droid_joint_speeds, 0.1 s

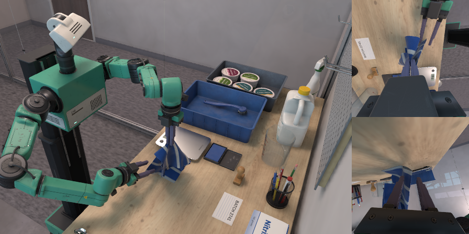R joints 60 63 -85 95 -33 42 107, 475 -53 960, 15 88 -44, -90 31 30, 34. L joints 107 -6 -85 43 99 -105 -39, 550 -15 1103, 0 0 -100, -100 0 0, 3. Torso joints 760. Camera 936 -700 1807, -38 71 -60, 87 49 3

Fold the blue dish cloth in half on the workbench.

[0.00, 0.00, 0.00, 0.00, 0.00, 0.00, 0.00, 1.00, 0.00, 0.00, 0.00, 0.01, 0.00, 0.00, 0.01, 1.00, 0.000]
